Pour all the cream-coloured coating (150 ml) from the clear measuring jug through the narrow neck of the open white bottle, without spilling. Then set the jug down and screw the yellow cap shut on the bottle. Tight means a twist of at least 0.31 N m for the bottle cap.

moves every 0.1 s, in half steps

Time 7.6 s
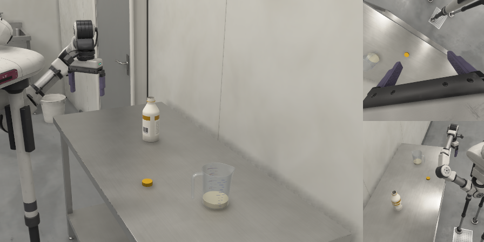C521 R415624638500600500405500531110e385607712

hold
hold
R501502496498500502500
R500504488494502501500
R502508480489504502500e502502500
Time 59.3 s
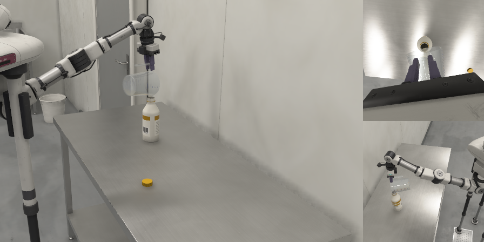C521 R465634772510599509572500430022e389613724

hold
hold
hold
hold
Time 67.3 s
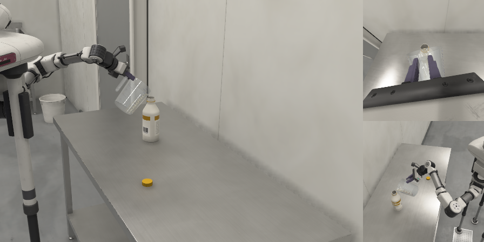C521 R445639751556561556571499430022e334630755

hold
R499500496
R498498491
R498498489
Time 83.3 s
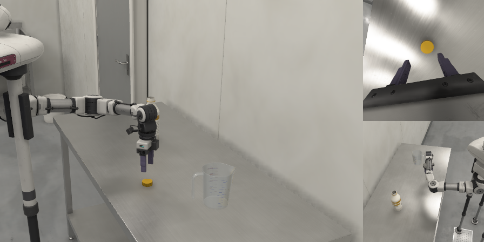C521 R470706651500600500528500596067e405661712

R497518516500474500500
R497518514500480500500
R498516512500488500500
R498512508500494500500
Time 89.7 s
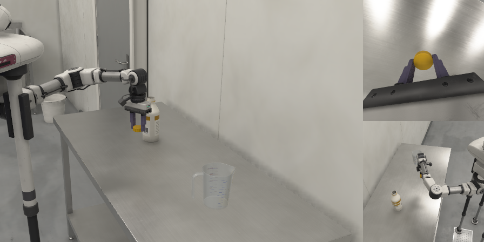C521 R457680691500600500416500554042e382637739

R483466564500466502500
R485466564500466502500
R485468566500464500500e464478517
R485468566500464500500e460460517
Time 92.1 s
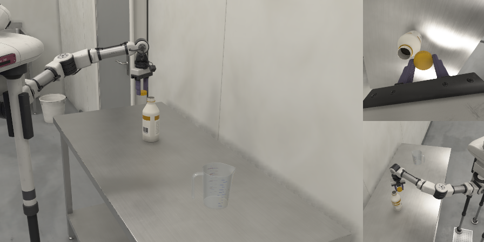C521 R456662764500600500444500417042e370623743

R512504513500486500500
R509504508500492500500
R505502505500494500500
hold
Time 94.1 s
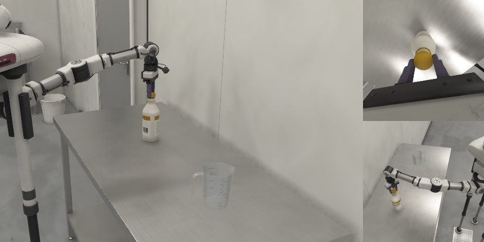C521 R466668772500600500477500403042e387627732

R502504498500494500500
hold
R500500502
hold
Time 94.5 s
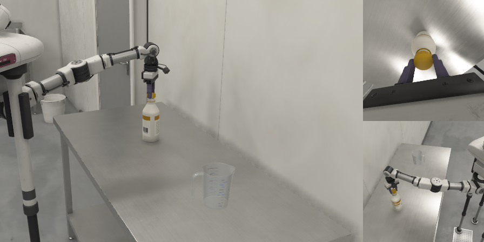C521 R466668772500600500479500402042e387628732

hold
hold
R500502500
R500502498
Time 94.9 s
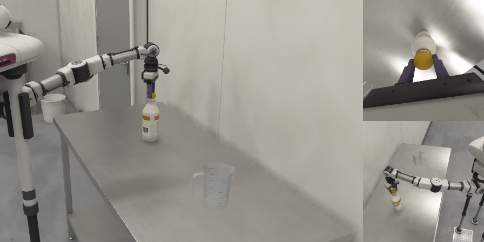C521 R466668772500600500479500402042e387628732

R500504498
R500504500
R500504500
hold
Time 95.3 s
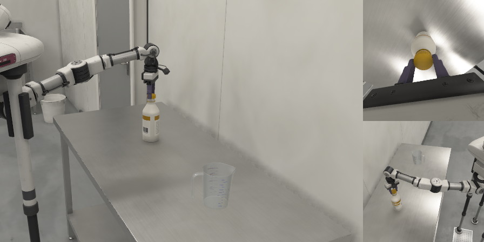C521 R466669772500600500479500402042e387628733

R500502498
R500504500
hold
R500506500
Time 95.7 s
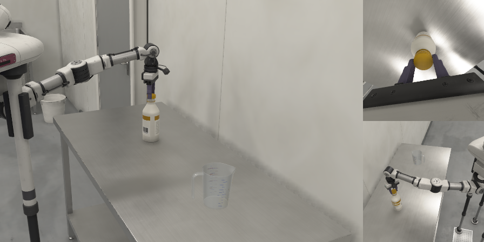C521 R466669772500600500479500402042e387628733

R500500500
hold
hold
hold
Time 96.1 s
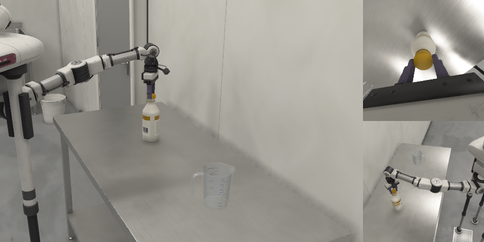C521 R466669772500600500479500402042e387628733

hold
hold
hold
R500500502
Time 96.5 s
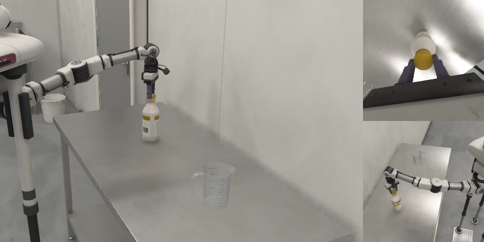C521 R466669772500600500479500402042e387628733

hold
hold
hold
R500502500
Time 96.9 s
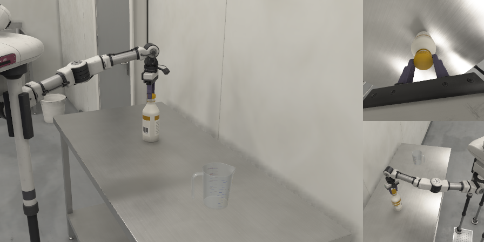C521 R466669772500600500479500402042e387628733

hold
R500504500
hold
R500506500
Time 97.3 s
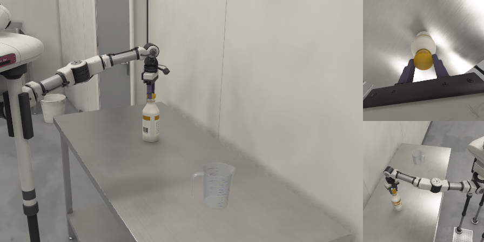C521 R466669772500600500479500402042e387628733

hold
R500508500
R500500500
hold
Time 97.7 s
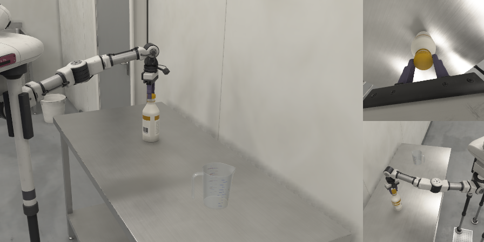C521 R466669772500600500479500402042e387628733

hold
hold
hold
hold
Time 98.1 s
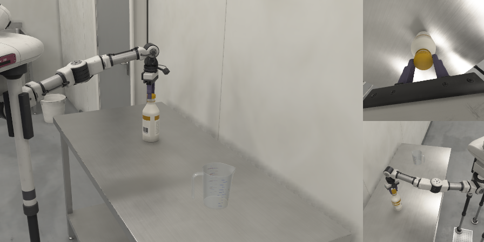C521 R466669772500600500479500402042e387628733

R500502502
R500506502
R500508500
R500506500
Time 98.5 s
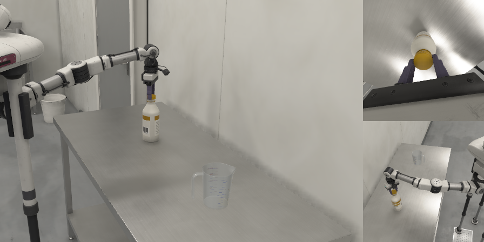C521 R466670772500600500479500402042e386629733

R500504500
R500506500
R500508500
R500508500
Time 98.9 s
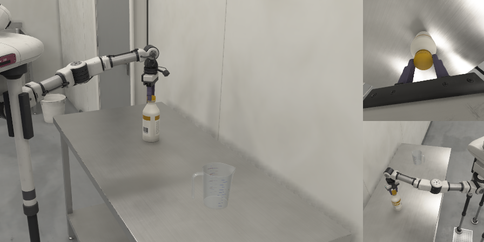C521 R466671772500600500479500402042e386630734

R500508500
hold
hold
hold
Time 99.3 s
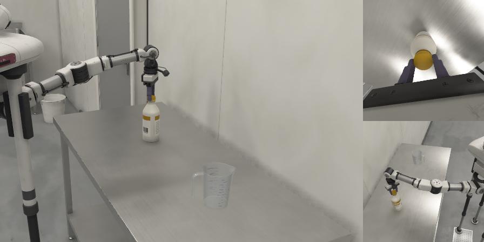C521 R466671772500600500479500402042e386630734

R502510500500504500500
R502510500498510500500
R502510500500518500500
R502510500500526500500
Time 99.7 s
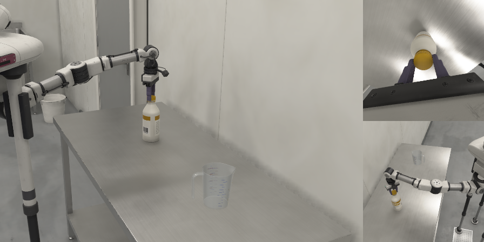C521 R466671772500600501470501405042e386630734

R502510502498534500500
R502510502500542502500
R502510500500548500500
R502510500500550500500
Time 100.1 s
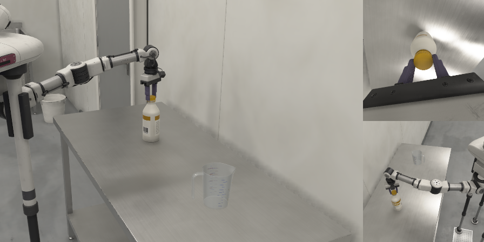C521 R466671773500600500442500419042e386630734

R502510500500548500500
R502512500500548502500
R502510500500550502500
R502510500500550500500
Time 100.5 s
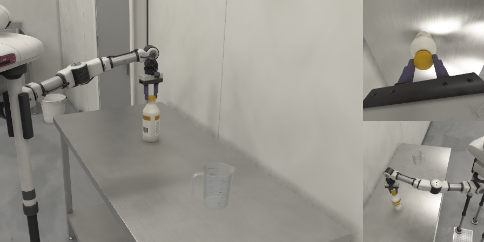C521 R466672773500600500417500445042e386631734

R500512500500548500500
R500512500500548502500
R502510500500550502500
R502510500500550502500
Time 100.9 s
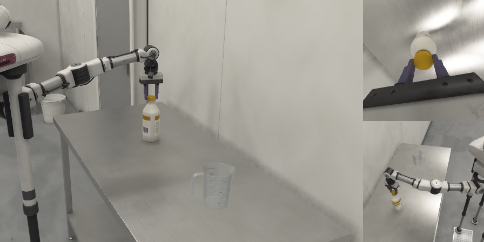C521 R466672773500600500403500478042e387631734

R500510500500548502500
R500512500500548500500
R500510500500548500500
R500510500500550502500
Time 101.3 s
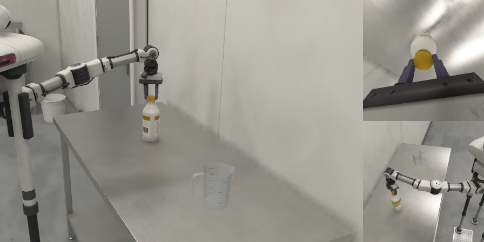C521 R466672773501600500401501513042e386632734

R500510500500550502500
R500510500500548502500
R500510500500548502500
R500512500500550502500
